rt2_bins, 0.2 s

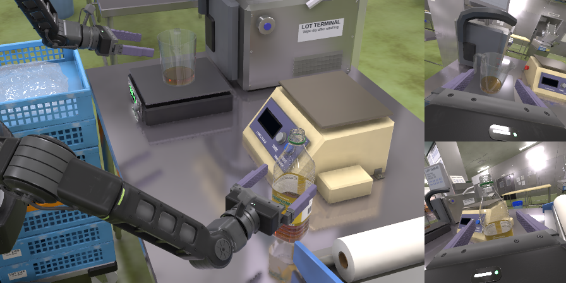R 715 -346 164, 84 55 0, 55 -84 0, 110. L 562 343 216, 95 8 -31, 9 -100 0, 110. Camera 270 -1213 895, 26 80 -55, 95 -32 -1

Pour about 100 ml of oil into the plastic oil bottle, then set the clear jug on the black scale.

0 112 117 132 128 128 128 1 128 128 128 128 128 128 0
